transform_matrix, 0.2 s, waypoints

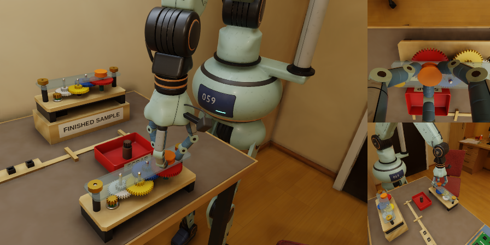R 506 135 104, -3 1 -100, 77 -64 -3, 28, tips 0 -21 146, 21 11 146, -19 11 146. Base. Camera 902 434 452, -73 -49 -48, -60 80 10
matrix: 0.635 0.772 -0.030 0.506 0.772 -0.635 0.015 0.135 -0.008 -0.032 -0.999 0.104; gripper: 0.028; thumb: 0.000 -0.021 0.146; index: 0.021 0.011 0.146; middle: -0.019 0.011 0.146
base: 0.000 0.000 0.000

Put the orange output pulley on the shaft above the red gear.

matrix: 0.629 0.777 -0.030 0.506 0.778 -0.629 0.014 0.135 -0.008 -0.032 -0.999 0.104; gripper: 0.026; thumb: 0.000 -0.022 0.146; index: 0.022 0.011 0.146; middle: -0.020 0.011 0.146
